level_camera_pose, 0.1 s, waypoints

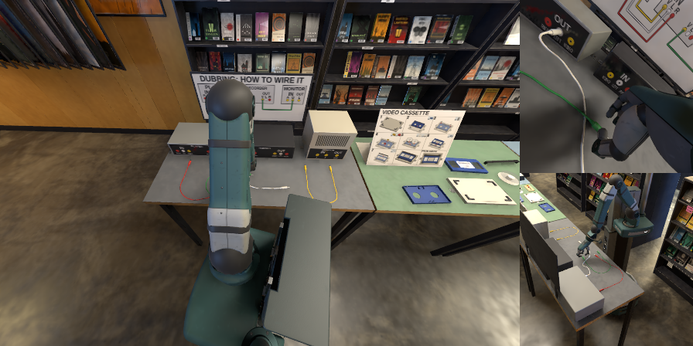R -63 728 584, -4 100 1, 11 0 99, 13, tips 17 27 107, 17 67 108, 6 43 75. Base. Head -75 52. Camera 750, 0 78 62, 100 0 0
R484682396496600501511500599013t500500500i500500500m500500500 B500500500 E500500

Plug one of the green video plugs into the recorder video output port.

R484687396498600501508499600014t500499500 E501500
